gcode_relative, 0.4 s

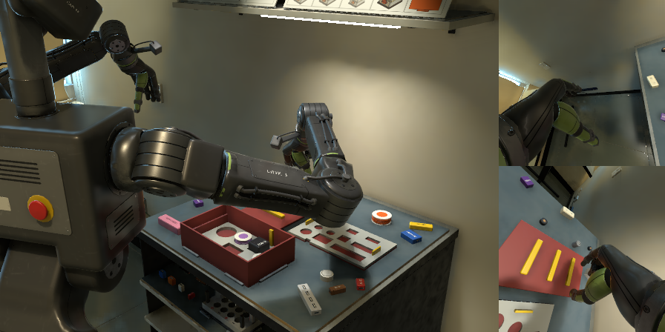R 558 -355 105, 14 -22 -97, 71 70 -5, 36, tips 15 11 124, 15 82 126, 7 43 74, -10 40 66, -22 39 59. L 567 87 281, 0 0 -100, -100 0 0, 96, tips 15 12 123, 21 -106 124, 4 -106 125, -13 -107 122, -28 -104 102. Base. Camera -637 -565 640, 89 26 -38, 28 -96 -2

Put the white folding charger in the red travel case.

T1 G91 G1 X99.6 Y-21.5 Z-17.8 A-2.2 B-0.9 C-5.4 S36.2
